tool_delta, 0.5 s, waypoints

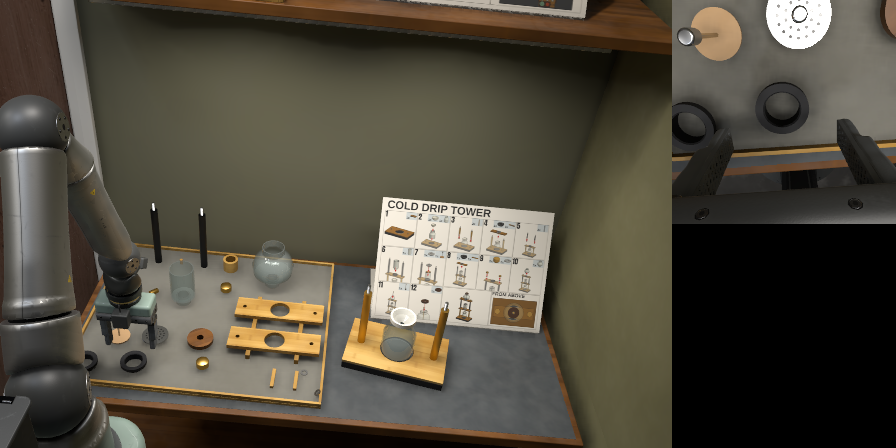R -347 1042 970, 0 100 0, 100 0 -5, 82. Base. Camera 1910, 5 59 81, 100 -8 0

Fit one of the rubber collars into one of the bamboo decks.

R500500513500500500497 B500499500
